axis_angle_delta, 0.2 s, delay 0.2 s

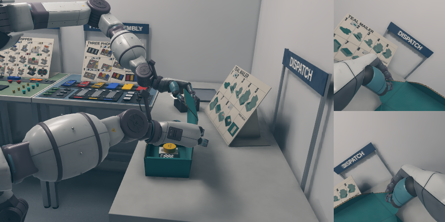R 844 -147 1036, 37 81 -46, 91 -41 0, 0, tips 22 46 152, 29 63 154, 6 65 154. L 838 166 1036, 41 -82 -41, -90 -44 -1, 0, tips 21 -48 152, 29 -66 154, 5 -67 155. Base. Camera 761 -1023 1447, -1 93 -36, 100 3 4

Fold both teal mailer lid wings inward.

right position: -1.5 0.8 0.0; rotation: 0.02 -0.02 -1.00 12.0; gripper: 0.0; thumb: 0.3 2.3 -0.9; index: 0.0 -1.6 -0.7; middle: 0.1 -0.8 -0.5
left position: -1.2 -0.7 -0.1; rotation: -0.41 -0.23 0.88 13.7; thumb: 0.4 -2.5 -1.0; index: 0.0 1.4 -0.6; middle: 0.1 1.0 -0.4
base: 0.0 0.0 0.0
